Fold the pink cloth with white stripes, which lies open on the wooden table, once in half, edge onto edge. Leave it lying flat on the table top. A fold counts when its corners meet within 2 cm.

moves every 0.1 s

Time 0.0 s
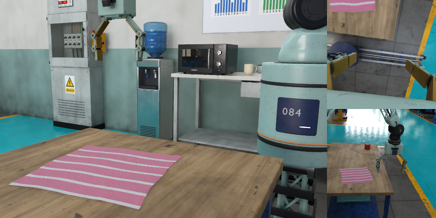C510 R456505539500600500412500548176e529328530

R500500500500500500493
R498502492500498500500
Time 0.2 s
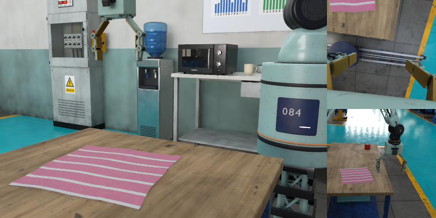C510 R456505539500600500412500548176e529328530

R495504479500496500481
R491507464500493500500
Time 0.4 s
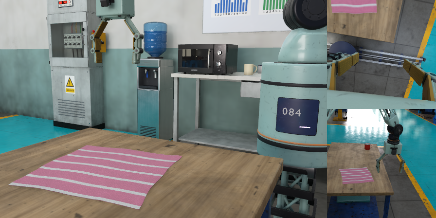C510 R456506536500600500411500546163e528328528

R489509453500491500482
R488511447500490500500
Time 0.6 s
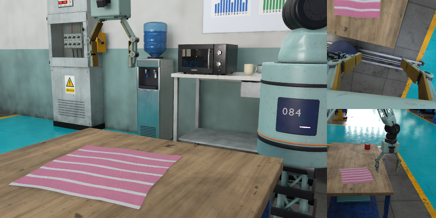C510 R453508523500600500408500538145e525330522

R487512445500490500486
R487512446499490501500
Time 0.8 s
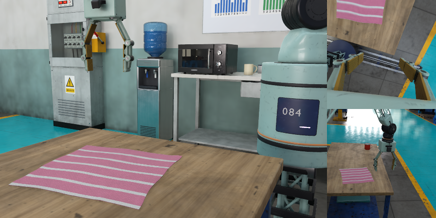C510 R450511512501600502405500531134e522332515

R487512447498490501487
R487512447498491501500
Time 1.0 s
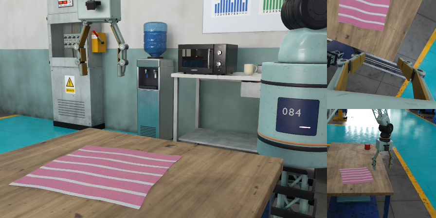C510 R448513501500600501403500525124e520334508

R487513446498491500487
R487514446498490500500
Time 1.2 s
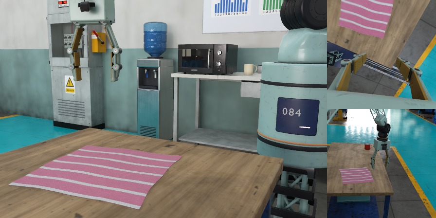C510 R445516489501600502402501518112e517337501

R487513447498490501486
R487514447498490501500
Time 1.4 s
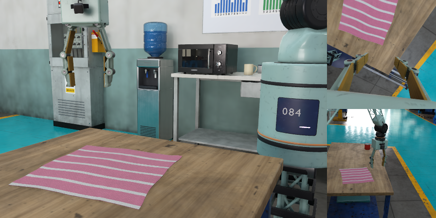C510 R442519478501600502401501511101e514341495

R487515447498491501486
R487516447498491501500
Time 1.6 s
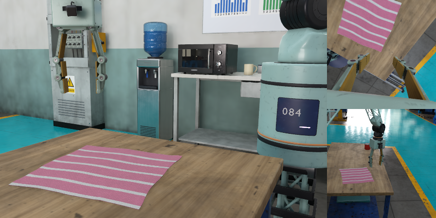C510 R440522467501600502400501504090e511345488

R487516447498490501486
R487516447498490501500
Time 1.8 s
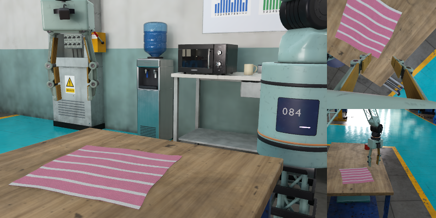C510 R437525456501600502400501497078e509349481

R487517448498490501486
R487518448498490501500
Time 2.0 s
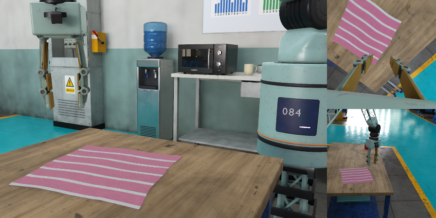C510 R435529445501600502401502489067e507354474

R487518448498490501485
R487519449498490502500
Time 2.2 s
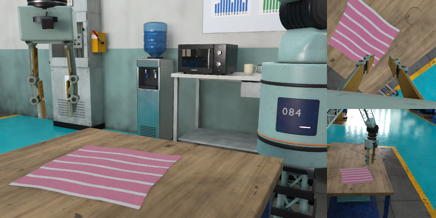C510 R432533434502600502402502482054e505360467

R487520449498489502486
R487521449498489501500
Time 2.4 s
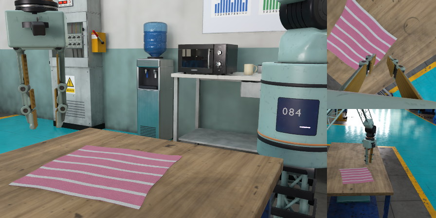C510 R430537423501600502403502474044e503365460

R487522449498489501500
R487522453498489501500
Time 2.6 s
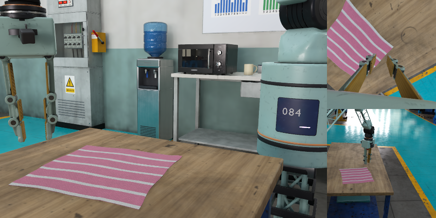C510 R428540415502600502405502469044e501372453

R488521457498490502500
R490518464498492502500
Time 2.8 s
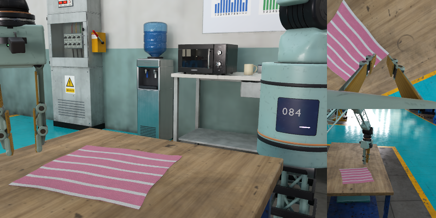C510 R426546404501600502408502460044e499379447

R493514472498493502500
R495509483498495501500
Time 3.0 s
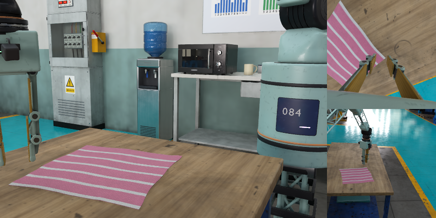C510 R425549399501600502410502456044e499384443

R497504493
hold
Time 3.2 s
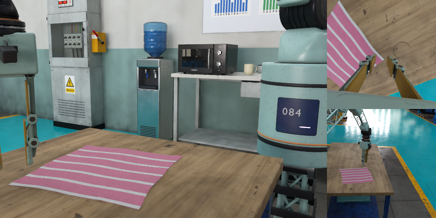C510 R424549398501600501411501455044e498385442

hold
hold
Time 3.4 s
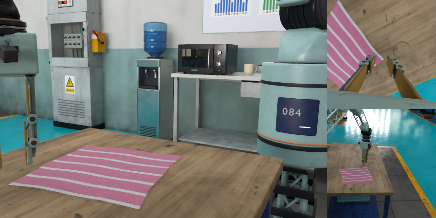C510 R424549398501600501411501455044e498385442

hold
R496509504500501501478
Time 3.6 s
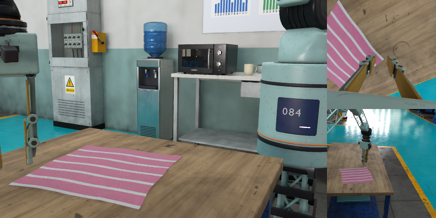C510 R424549398500600500411500455044e498385443

R492519508
R491527509
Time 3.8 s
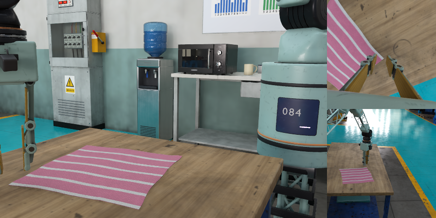C510 R422554400500600501410500456032e497387443

R493526507499500500500
R496520504
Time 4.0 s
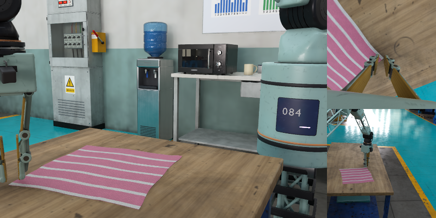C510 R421560401501600500410501456022e494392443

R498515502
R500506500500501501500
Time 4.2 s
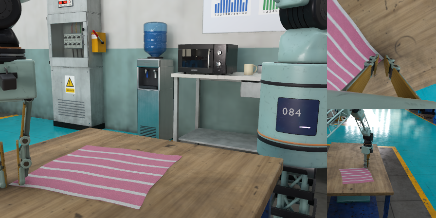C510 R421561402500600500410500456022e493394443

R500503500
hold
hold
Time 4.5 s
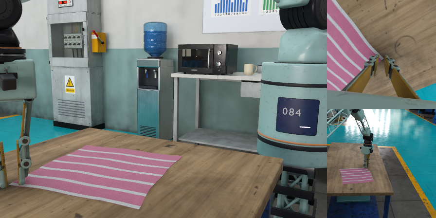C510 R421562402500600500410500457022e493394443

R502503500500500500493
R503503501500500500487
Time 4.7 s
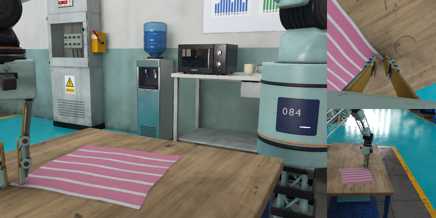C510 R421562402500600500410500457019e493394443

R505503502
R506503503
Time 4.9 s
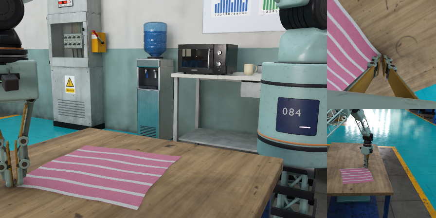C510 R422562402500600500410500457007e493393443

hold
hold
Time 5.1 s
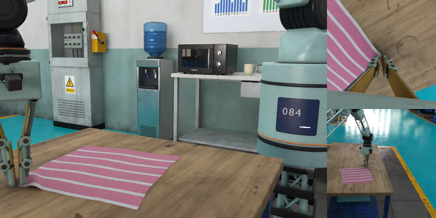C510 R423562403500600500410500457007e494392443

hold
R501502500500500500495
hold
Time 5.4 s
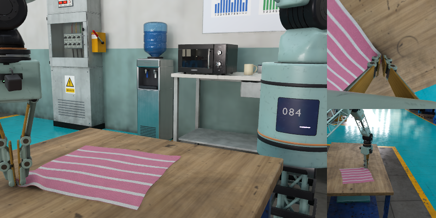C510 R423562403500600500410500457007e494392443

hold
hold
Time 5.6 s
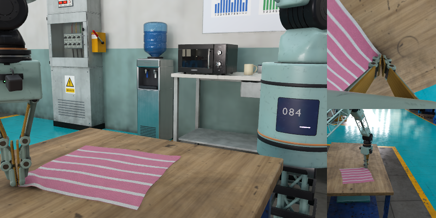C510 R423562403500600500410500457002e494392443

R501500501
R508494504502506501500
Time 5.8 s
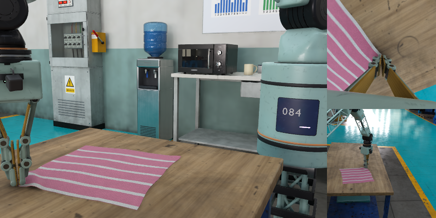C510 R423562403500600500410500457002e494392443

R517487507504512502500
R525481509506515504500
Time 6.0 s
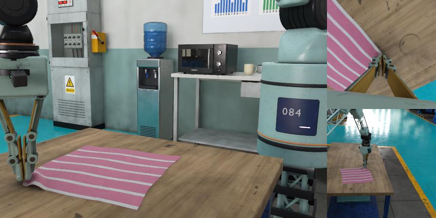C510 R427559405498600503406499467002e496388443

R529480509507517504500
R532482508507518503500
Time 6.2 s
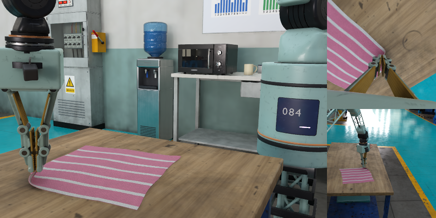C510 R433555407494600507402496479002e501381442

R533484506507518503500
R536487503507518504500
